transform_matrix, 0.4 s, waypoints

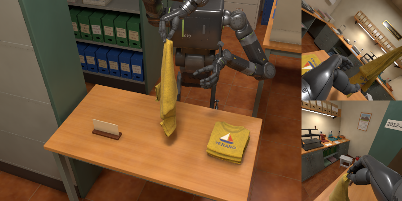R 531 -72 590, 49 -9 -87, 17 -96 20, 0, tips 16 42 125, 23 54 127, 3 48 126, -12 47 121, -28 49 109. L 412 63 325, 55 -83 -10, -83 -55 0, 57, tips 15 -11 124, 21 -83 126, 4 -83 126, -13 -84 121, -28 -85 109. Base. Camera 1717 157 1260, -75 -20 -64, -22 98 -5
right matrix: 0.853 0.174 0.493 0.531 0.250 -0.964 -0.093 -0.072 0.458 0.203 -0.865 0.590; gripper: 0.000; thumb: 0.016 0.042 0.125; index: 0.023 0.054 0.127; middle: 0.003 0.048 0.126; ring: -0.012 0.047 0.121; little: -0.028 0.049 0.109
left matrix: 0.051 -0.835 0.548 0.412 -0.085 -0.551 -0.830 0.063 0.995 -0.004 -0.099 0.325; gripper: 0.057; thumb: 0.015 -0.011 0.124; index: 0.021 -0.083 0.126; middle: 0.004 -0.083 0.126; ring: -0.013 -0.084 0.121; little: -0.028 -0.085 0.109
base: 0.000 0.000 0.000

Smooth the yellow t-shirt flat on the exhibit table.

right matrix: 0.870 0.071 0.488 0.534 0.151 -0.981 -0.126 -0.068 0.469 0.183 -0.864 0.590; thumb: 0.022 0.087 0.096; index: 0.018 0.026 0.112; middle: 0.006 0.034 0.117
left matrix: 0.050 -0.819 0.572 0.408 -0.067 -0.574 -0.816 0.059 0.996 0.002 -0.084 0.323; index: 0.021 -0.084 0.125; little: -0.027 -0.085 0.109
